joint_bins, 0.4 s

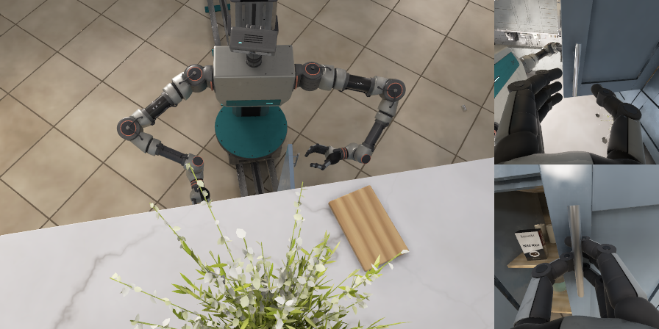R joints 75 56 -99 123 153 57 15, 665 -232 177, 98 22 -1, 22 -98 0, 0, tips 0 1 140, 23 -8 141, 0 10 148, -23 -8 141. L joints 89 83 -128 110 -160 -61 131, 377 272 158, 20 -97 13, 98 21 0, 46, tips 0 33 145, 23 -30 146, 0 -31 147, -23 -31 147. Torso joints 282. Base. Camera 1136 -69 1790, -41 2 -91, 3 100 1

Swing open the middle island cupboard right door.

125 148 122 144 111 119 138 0 128 128 129 128 128 128 128 128 128 128 128 128 126 126 127 126 130 127 125 94 128 128 128 128 128 128 128 128 128 128 128 128 131 128 128 128
